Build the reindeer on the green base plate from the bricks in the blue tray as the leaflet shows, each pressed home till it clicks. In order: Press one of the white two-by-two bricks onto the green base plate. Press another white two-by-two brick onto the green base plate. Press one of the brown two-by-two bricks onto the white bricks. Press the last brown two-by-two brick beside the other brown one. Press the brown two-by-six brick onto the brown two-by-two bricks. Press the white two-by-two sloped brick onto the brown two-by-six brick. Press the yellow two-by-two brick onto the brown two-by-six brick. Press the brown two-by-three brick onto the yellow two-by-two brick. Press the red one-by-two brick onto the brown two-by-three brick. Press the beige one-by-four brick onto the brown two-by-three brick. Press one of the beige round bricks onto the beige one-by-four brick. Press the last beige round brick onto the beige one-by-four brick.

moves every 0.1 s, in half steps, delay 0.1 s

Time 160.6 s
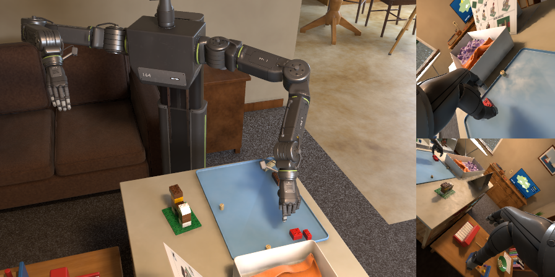C535 R380677553500600500539500408081t513490603i518589604m503590605r489590602l476588586e331649636 L565746491499600500490500599026t513487604i513434605m505463563r492466556l482467550e577666580

L601536478499466498500
L575538485499476498500
L546534491499484498500
L525526494
L512516497
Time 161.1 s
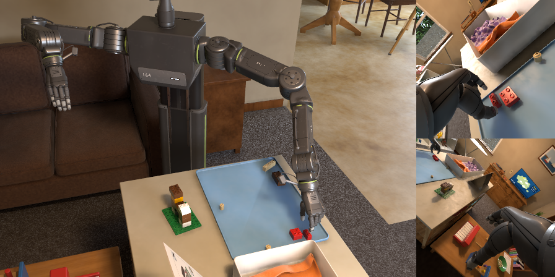C535 R380677553500600500539500408081t513490603i518589604m503590605r489590602l476588586e331649636 L582753487500600500470500595026t513487604i513434605m505463563r492466556l482467550e573670574

hold
hold
L498502501
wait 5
L498500501
hold
L498500501500498500500
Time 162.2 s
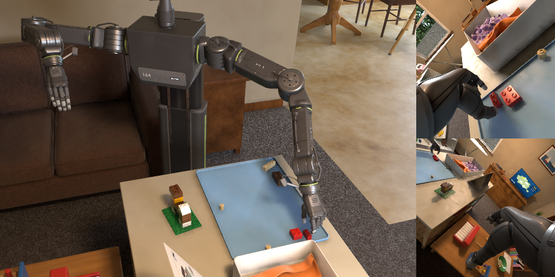C535 R380677553500600500539500408081t513490603i518589604m503590605r489590602l476588586e331649636 L583754487500600500469500595026t513487604i513434605m505463563r492466556l482467550e572671573

hold
hold
hold
L499516503
L500530500500498500500
